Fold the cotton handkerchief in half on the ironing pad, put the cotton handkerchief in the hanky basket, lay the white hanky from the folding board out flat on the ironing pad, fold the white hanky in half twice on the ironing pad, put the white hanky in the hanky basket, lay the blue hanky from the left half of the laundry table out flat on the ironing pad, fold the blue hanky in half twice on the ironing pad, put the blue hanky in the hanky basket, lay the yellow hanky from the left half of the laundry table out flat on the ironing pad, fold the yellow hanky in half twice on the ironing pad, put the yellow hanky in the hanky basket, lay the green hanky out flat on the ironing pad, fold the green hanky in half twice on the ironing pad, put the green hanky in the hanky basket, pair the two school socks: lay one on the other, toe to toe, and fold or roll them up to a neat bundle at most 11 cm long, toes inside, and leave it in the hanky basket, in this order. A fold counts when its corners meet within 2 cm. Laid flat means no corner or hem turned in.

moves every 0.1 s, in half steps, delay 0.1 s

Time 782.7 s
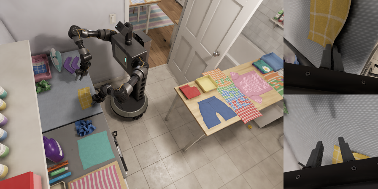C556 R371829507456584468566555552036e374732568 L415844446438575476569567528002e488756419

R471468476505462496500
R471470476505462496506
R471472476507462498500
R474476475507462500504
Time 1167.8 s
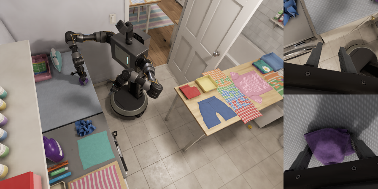C556 R382847516500600500457500590085e362748566 L461792449450587500514509599038e550738422

R504500497
R504500495500500500495
R503500495
R502500496500500500495
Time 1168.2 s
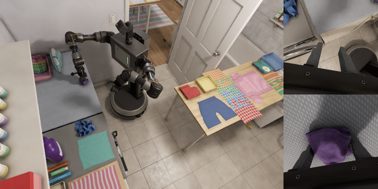C556 R383847515500600500457500590075e362748565 L461792449450587500514509599038e550738422

R501500498
R501500498500500500495
hold
R500498500500500500495
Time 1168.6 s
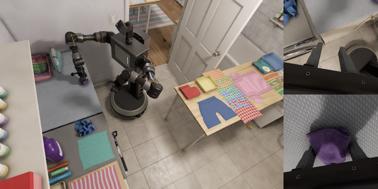C556 R383847515500600500457500590065e362748564 L461792449450587500514509599038e550738422

hold
R500500500500500500495
hold
R500500500500500500495
